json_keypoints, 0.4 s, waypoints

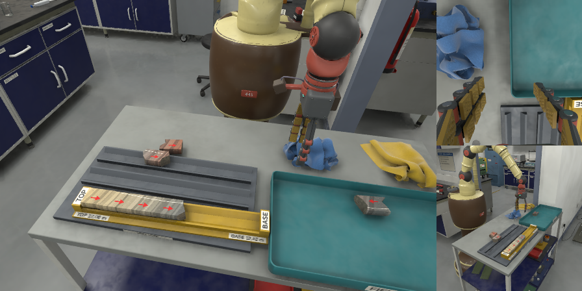R 583 146 132, -1 0 -100, 100 0 -1, 75. Base. Camera 1110 5 583, -74 -9 -67, -15 99 3
{"arm": {"points": [584.5, 145.5, 252.5, 535.9, 145.8, 133.0, 630.6, 146.1, 132.0]}, "base": [0.0, 0.0, 0.000]}

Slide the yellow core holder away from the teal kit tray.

{"arm": {"points": [724.3, 79.0, 237.6, 677.7, 78.6, 117.9, 769.5, 80.3, 117.3]}}
